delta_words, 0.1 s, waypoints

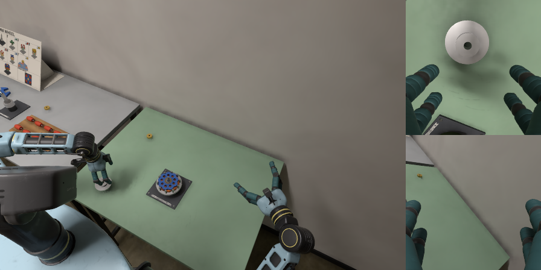R 194 683 423, -29 20 94, 83 -42 35, 112, tips 19 -66 131, 19 66 131, -19 66 131, -19 -66 131. L -389 897 574, 5 99 11, -16 -10 98, 77, tips 19 48 131, 19 -46 131, -19 -46 131, -19 46 131. Base. Camera 997, 2 75 67, 100 -3 0

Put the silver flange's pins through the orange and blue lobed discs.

R right 1 down 1 tipaway 0t500500500i500500500m500500500r500500500 L left 26 down 34 near 6 tipnear 3 tipleft 2 close 5t500498500i500501500m500501500r500499500 B500500500
